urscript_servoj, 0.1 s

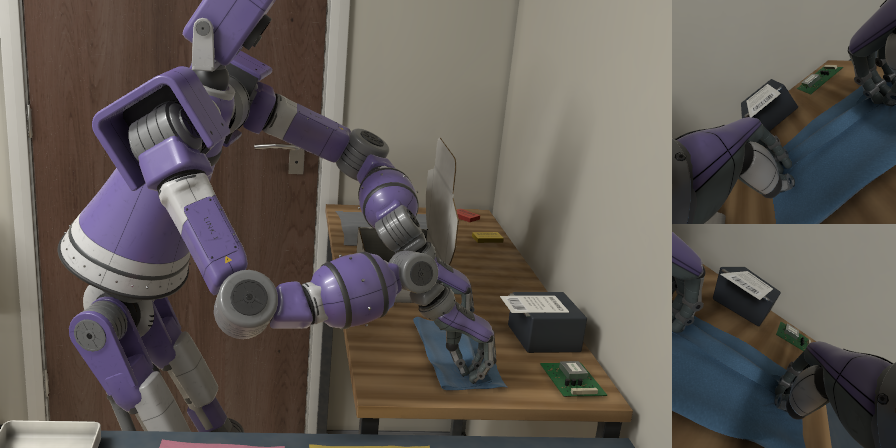R joints 54 28 -38 89 24 -64 27, 588 -147 15, 6 1 -100, 99 16 6, 0, tips 16 42 123, 21 54 124, 4 56 124, -13 53 122. L joints 86 22 -93 92 26 -76 91, 548 29 16, 6 1 -100, -98 -16 -6, 9, tips 15 -36 124, 21 -60 125, 4 -59 125, -13 -60 122. Torso joints 476. Base. Camera 539 -1510 748, -14 93 -33, 98 17 6
servoj([0.9434, 0.4826, -0.6633, 1.5531, 0.4185, -1.1158, 0.4652]) # right
rq_move(255) # right
set_thumb([0.016, 0.042, 0.123]) # right
set_index([0.021, 0.054, 0.124]) # right
set_middle([0.004, 0.056, 0.124]) # right
set_ring([-0.013, 0.053, 0.122]) # right
servoj([1.5069, 0.3894, -1.6282, 1.6032, 0.4509, -1.3303, 1.5932]) # left
rq_move(232) # left
set_thumb([0.015, -0.036, 0.124]) # left
set_index([0.021, -0.060, 0.125]) # left
set_middle([0.004, -0.059, 0.125]) # left
set_ring([-0.013, -0.060, 0.122]) # left
set_torso([0.476])
set_base([0.000, 0.000, 0.0000])

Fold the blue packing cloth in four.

servoj([0.9438, 0.4818, -0.6641, 1.5495, 0.4192, -1.1153, 0.4641]) # right
rq_move(130) # right
set_thumb([0.015, 0.011, 0.125]) # right
set_index([0.021, 0.079, 0.126]) # right
set_middle([0.004, 0.080, 0.126]) # right
set_ring([-0.013, 0.078, 0.123]) # right
servoj([1.5054, 0.3880, -1.6295, 1.5992, 0.4496, -1.3275, 1.5935]) # left
rq_move(130) # left
set_thumb([0.015, -0.012, 0.124]) # left
set_index([0.020, -0.081, 0.124]) # left
set_middle([0.004, -0.080, 0.125]) # left
set_ring([-0.013, -0.076, 0.122]) # left
set_base([0.000, 0.000, 0.0001])
